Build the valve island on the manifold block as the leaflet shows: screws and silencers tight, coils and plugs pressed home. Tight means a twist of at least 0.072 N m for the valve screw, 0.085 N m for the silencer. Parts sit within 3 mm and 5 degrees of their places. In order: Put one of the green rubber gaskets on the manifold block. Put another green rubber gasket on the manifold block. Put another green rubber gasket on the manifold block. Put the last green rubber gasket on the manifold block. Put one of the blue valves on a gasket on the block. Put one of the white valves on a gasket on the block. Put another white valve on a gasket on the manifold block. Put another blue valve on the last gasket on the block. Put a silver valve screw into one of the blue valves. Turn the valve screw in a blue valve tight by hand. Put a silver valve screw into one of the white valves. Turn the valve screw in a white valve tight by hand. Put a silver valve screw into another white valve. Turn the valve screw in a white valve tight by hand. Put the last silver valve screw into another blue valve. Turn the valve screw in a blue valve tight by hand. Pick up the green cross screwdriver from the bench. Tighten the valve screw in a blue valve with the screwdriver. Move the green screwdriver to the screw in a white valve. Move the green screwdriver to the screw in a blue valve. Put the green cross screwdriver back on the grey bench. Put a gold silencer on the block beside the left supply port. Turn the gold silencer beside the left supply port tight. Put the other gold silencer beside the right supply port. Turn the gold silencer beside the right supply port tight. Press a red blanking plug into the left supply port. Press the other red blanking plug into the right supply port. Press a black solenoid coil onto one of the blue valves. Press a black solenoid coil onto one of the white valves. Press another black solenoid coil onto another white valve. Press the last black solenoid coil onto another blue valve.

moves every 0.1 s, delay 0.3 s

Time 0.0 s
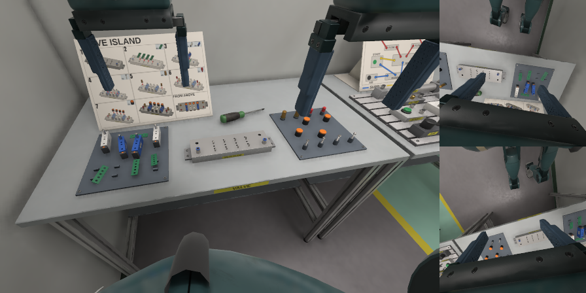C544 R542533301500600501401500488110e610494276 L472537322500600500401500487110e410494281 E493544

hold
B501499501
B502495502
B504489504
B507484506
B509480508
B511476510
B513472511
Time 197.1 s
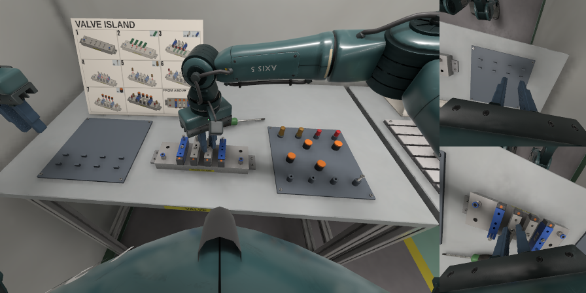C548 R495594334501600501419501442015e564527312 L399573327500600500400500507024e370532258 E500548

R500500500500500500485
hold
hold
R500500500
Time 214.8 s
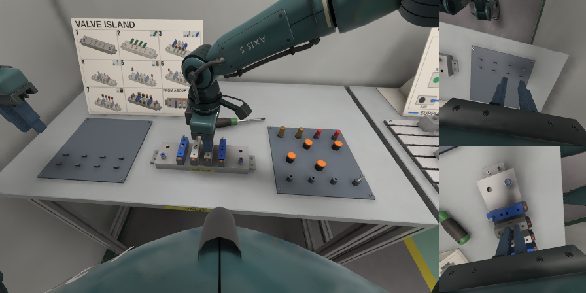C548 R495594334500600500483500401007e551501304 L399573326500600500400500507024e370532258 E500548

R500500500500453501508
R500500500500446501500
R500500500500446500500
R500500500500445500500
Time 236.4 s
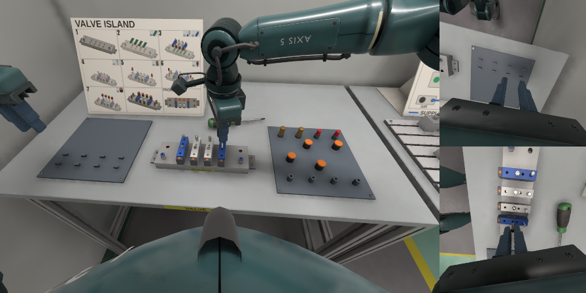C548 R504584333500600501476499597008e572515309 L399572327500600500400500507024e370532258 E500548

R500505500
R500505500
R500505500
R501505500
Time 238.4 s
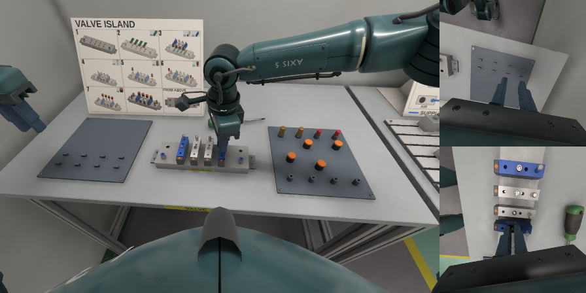C548 R504593333500600501476499597008e572520310 L399572327500600500400500507024e370532258 E500548

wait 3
R501500500499521499500
R501500500499542499500
R501500500500550500500
R501500500500551500500
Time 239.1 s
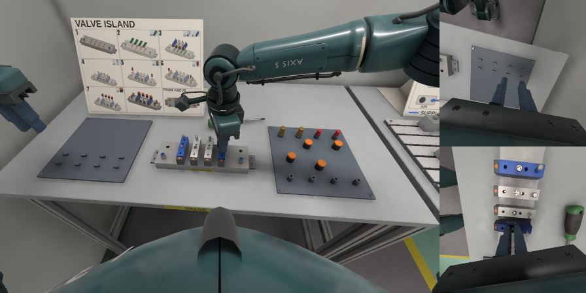C548 R504593333500600501479499598008e572520310 L399572326500600500400500507024e370532258 E500548

R501500500500550499500
R501500500500550499500e495490498
R501500500500551499500
R501500500500551499500
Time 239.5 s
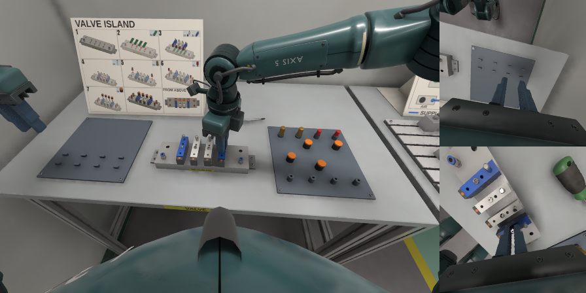C548 R504593333500600500551500586008e572518310 L399572326500600500400500507024e370532258 E500548

R501500500500550500500
R501500500500550500500e495489497
R501500500500550499500
R501500500500549499500
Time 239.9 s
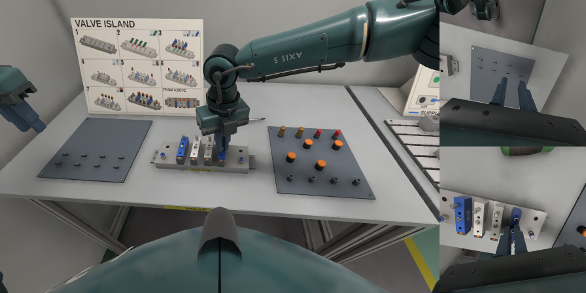C548 R504593333500600500596500527008e570515309 L399572326500600500400500507024e370532258 E500548

R501500500500549500500
R501500500500550500500
R501500500499550499500
R501500500499550499500
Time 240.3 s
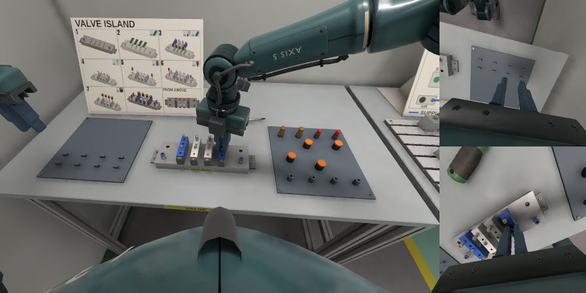C548 R504593333500600501589501455008e568510308 L399572326500600500400500507024e370532258 E500548

R501500500500550499500
R501500500500546499500e490486494
R501500500500528500500
R501500500500510500500
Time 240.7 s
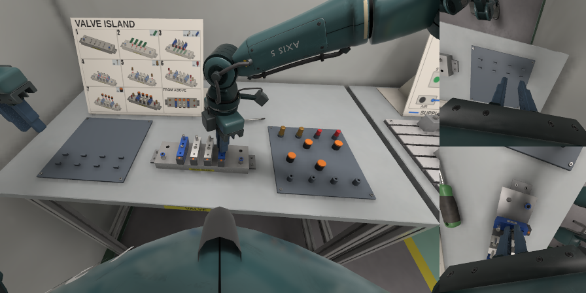C548 R504593333500600500533500406008e565506306 L399572327500600500400500507024e370532258 E500548

hold
hold
R501500500500477499510
R501500500500455500507
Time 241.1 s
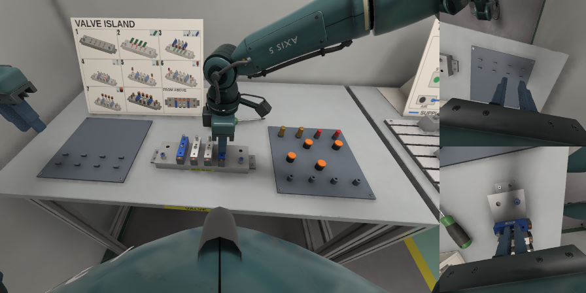C548 R504593333500600500499500400008e563502305 L399572326500600500400500507024e370532258 E500548

R500500500500446500500
R499500500500446500500
R499500500500447500500
R500500500500447501500
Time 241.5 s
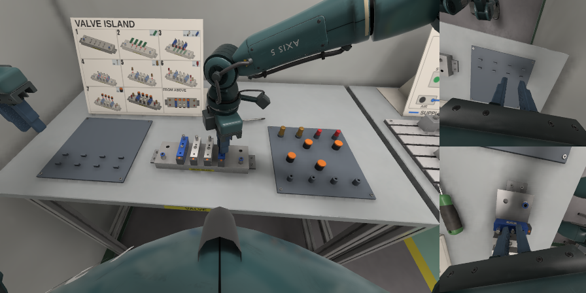C548 R504593333500600500541500409015e564505306 L399572326500600500400500507024e370532258 E500548

R500500500500447501500
R500500500500446500500e504509503
R500500500500446500500
R500499500500446500500
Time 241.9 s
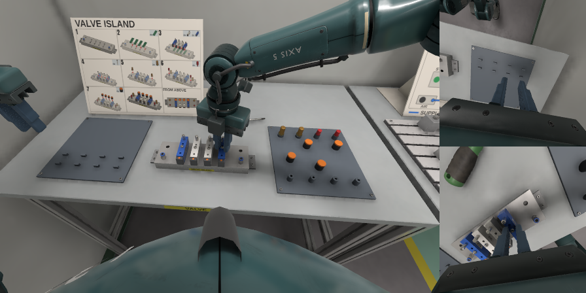C548 R504593333500600500594500466015e568510308 L399572326500600500400500507024e370532258 E500548

R500500500500447501500
R500500500500447501500e504506501
R500501500500447500500
R500500500500447500500
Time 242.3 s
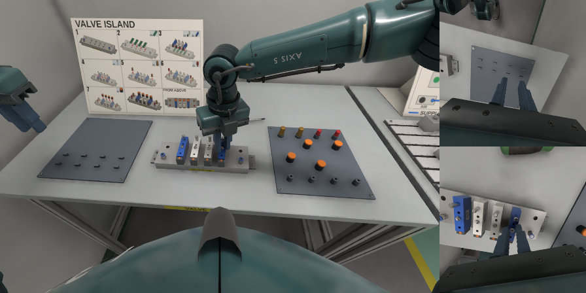C548 R504593333500600500589500546015e570515309 L399572326500600500400500507024e370532258 E500548

R500500500500447501500
R500500500500447501500
R500500500500446500500
R500500500500446500500e500504501
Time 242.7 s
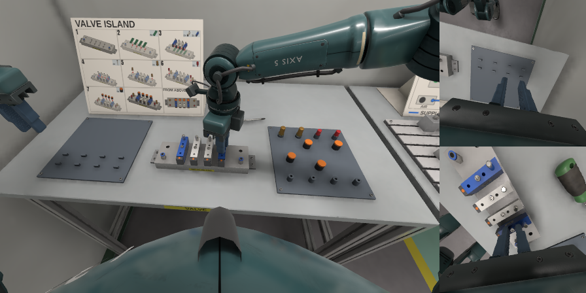C548 R504593333500600500529500596015e571518310 L399572326500600500400500507024e370532258 E500548

R500500501500447501500
R500500500500447501500
R500500500500446500500
R500500500501446500500
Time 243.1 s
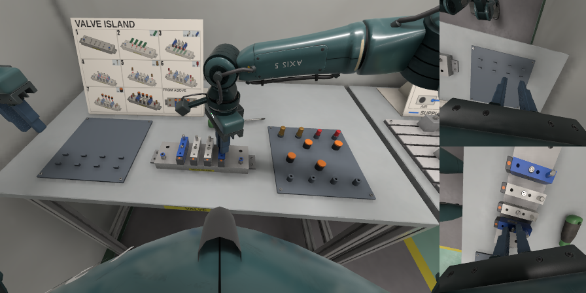C548 R504593333500600500451500587015e572522310 L399572326500600500400500507024e370532258 E500548

R500500500500447500500e502503500
R500500499500447500500
R499500500500447500500
R500500500500447500500
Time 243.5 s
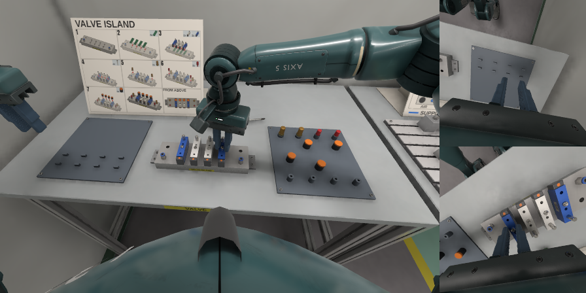C548 R504593333500600501403500524015e573525311 L399572326500600500400500507024e370532258 E500548

R500500500500446500500e501502500
R500500500500450500500
R500500500500469500500
hold
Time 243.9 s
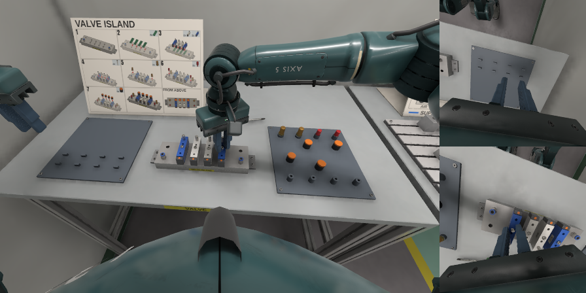C548 R504593333500600501416501446015e574527311 L399572326500600500400500507024e370532258 E500548

hold
R500500500500500500485
hold
R500501500
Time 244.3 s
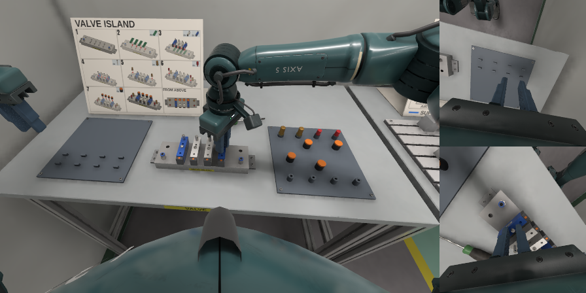C548 R504593333500600501442501419015e574527311 L399572326500600500400500507024e370532258 E500548

R500501501
R500501501500504500500
R500501501500523500500
R500501501500544500500
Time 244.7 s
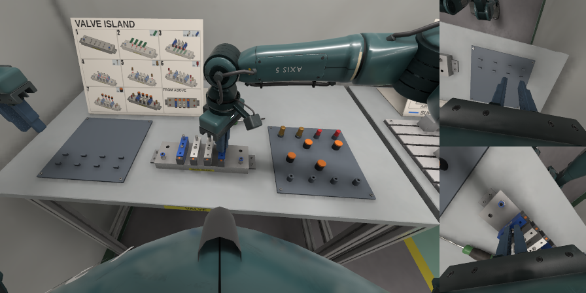C548 R504593333500600501442501419008e574527311 L399572327500600500400500507024e370532258 E500548

R500501501500553500500
R500501501500555500500e499492499
R500501501500555500500
R501501501500555499500
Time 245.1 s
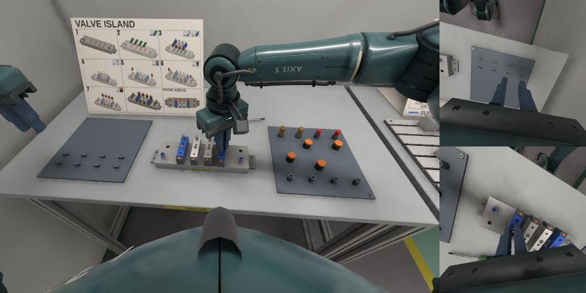C548 R504593333500600500413500451008e574527311 L399572327500600500400500507024e370532258 E500548

R501501501500555499500
R501501501500556499500
R501501501500556499500
R501501501500555499500
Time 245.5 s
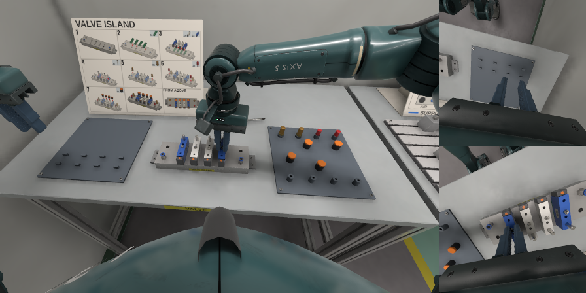C548 R504593333500600500405500530008e573524311 L399572327500600500400500507024e370532258 E500548

R501501501500556499500e498490498
R501501501500555499500
R501501501500555499500
R502501500500555499500
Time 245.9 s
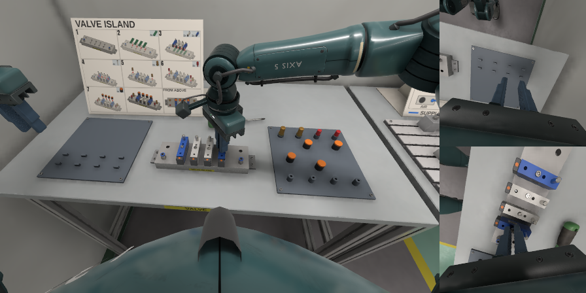C548 R504593333500600500458500591008e573523311 L399572327500600500400500507024e370532258 E500548

R502501500500556499500
R501501500500556499500
R501501500500555499500
R501501500500555499500e495490498
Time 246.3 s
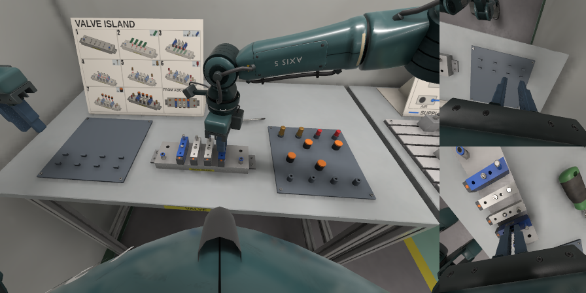C548 R504593333500600500539500592008e572519310 L399572326500600500400500507024e370532258 E500548

R501501500500555499500
R501501500500555499500
R501501500500555499500e494488497
R501501500500555500500
